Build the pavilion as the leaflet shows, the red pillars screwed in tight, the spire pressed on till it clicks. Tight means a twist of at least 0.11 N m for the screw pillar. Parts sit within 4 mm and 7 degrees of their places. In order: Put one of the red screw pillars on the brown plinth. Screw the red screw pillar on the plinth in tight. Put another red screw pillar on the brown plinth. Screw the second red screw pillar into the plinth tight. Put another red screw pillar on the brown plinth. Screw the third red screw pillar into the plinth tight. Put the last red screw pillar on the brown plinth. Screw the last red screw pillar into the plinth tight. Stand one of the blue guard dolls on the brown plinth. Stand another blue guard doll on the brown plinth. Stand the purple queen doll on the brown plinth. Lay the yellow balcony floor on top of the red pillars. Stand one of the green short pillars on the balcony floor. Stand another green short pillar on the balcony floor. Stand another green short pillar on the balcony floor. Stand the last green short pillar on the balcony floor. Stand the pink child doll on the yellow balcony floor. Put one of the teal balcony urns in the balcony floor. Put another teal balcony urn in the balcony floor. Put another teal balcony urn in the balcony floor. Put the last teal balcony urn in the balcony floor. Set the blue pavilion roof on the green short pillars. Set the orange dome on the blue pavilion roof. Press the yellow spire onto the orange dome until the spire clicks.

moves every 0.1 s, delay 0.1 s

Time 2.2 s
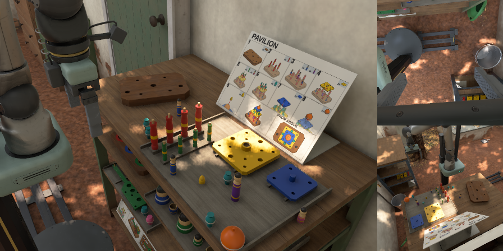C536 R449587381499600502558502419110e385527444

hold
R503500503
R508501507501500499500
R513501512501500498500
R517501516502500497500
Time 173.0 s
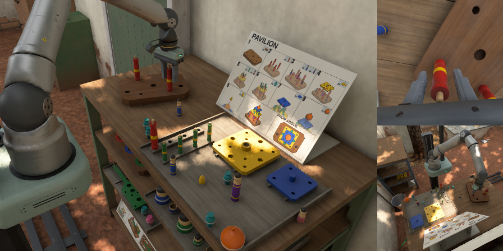C536 R479646534502600499421502562042e411546490

hold
hold
R500494500500498500500
R500487500500495500500
R500479500500491500500
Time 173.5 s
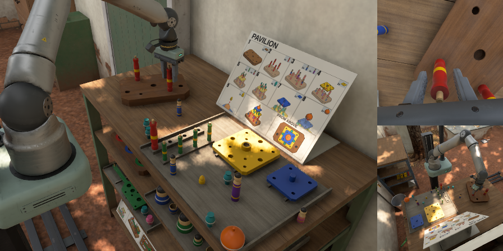C536 R479645534502600499421502561042e411545490

R500473501500488500500
R500466501500485500500
R500462499499483500500
R500468495499482500500
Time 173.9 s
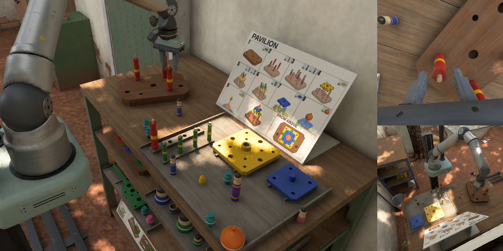C536 R479633535502600500411502546042e411539485

R500478491500482500500
R499487488500481501500
R498492486500481501500
R497497485500482500500
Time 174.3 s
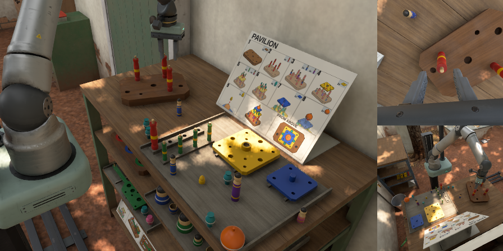C536 R479622531502600500402502519042e412532479

R497499483500482500500
R498500483500481500500
R500499483500481500500
R499499482500482500500
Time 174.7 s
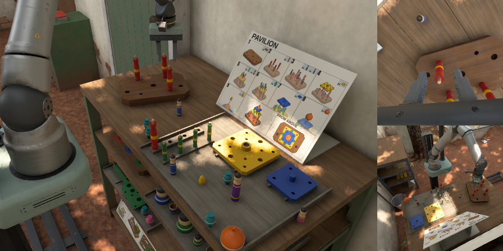C536 R478622524502600500400502491042e412527473

R498500482499482500500
R498500483499482500500
R498499483500482500500
R498499483500481500500
